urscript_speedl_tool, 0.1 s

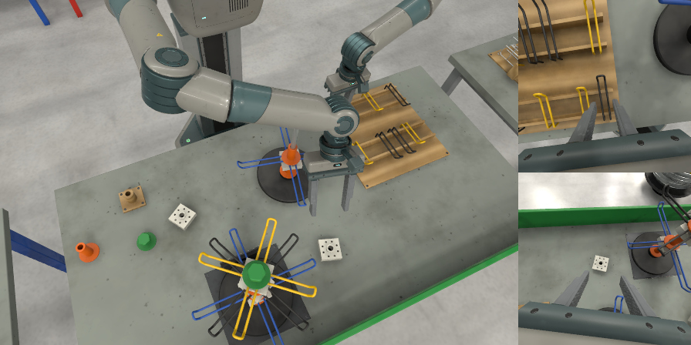R 185 780 321, 7 91 -40, -99 0 -17, 73. L 275 892 724, 0 100 0, -92 0 -40, 38. Base. Camera 944, 1 88 47, 100 -1 0

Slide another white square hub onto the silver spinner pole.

speedl(in_tool([0.009, -0.038, 0.250, -0.05, -0.10, 0.15]), a=5) # right
rq_move(100) # right
speedl(in_tool([0.000, 0.000, 0.000, 0.00, 0.00, 0.00]), a=5) # left
rq_move(179) # left
set_base([0.000, 0.000, 0.00])
